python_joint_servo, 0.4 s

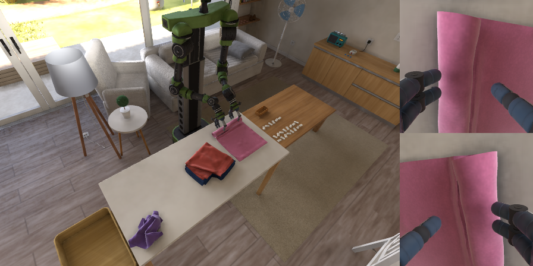R joints -23 -16 112 -31 -45 -143, 466 -131 851, 31 -1 -95, -95 4 -31, 58, tips 0 -38 145, 12 37 146, -12 37 147. L joints -33 -14 110 -37 -49 -133, 455 48 851, 31 0 -95, 95 0 31, 57, tips 0 38 146, 12 -37 147, -12 -36 147. Torso joints 672. Base. Camera 1259 -1083 2140, -49 45 -75, 63 78 5
right.servo_j([-0.406, -0.286, 1.952, -0.549, -0.784, -2.495])
right.gripper.move(0.058)
right.move_thumb(0.000, -0.038, 0.145)
right.move_index(0.012, 0.037, 0.146)
right.move_middle(-0.012, 0.037, 0.147)
left.servo_j([-0.582, -0.250, 1.915, -0.654, -0.852, -2.329])
left.gripper.move(0.057)
left.move_thumb(0.000, 0.038, 0.146)
left.move_index(0.012, -0.037, 0.147)
left.move_middle(-0.012, -0.036, 0.147)
torso.move(0.672)
base.move(0.000, 0.000, 0.000)

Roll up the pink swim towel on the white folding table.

right.servo_j([-0.470, -0.363, 1.858, -0.920, -0.600, -2.104])
right.move_middle(-0.012, 0.037, 0.146)
left.servo_j([-0.666, -0.318, 1.817, -1.017, -0.722, -1.940])
left.gripper.move(0.058)
left.move_middle(-0.012, -0.037, 0.147)
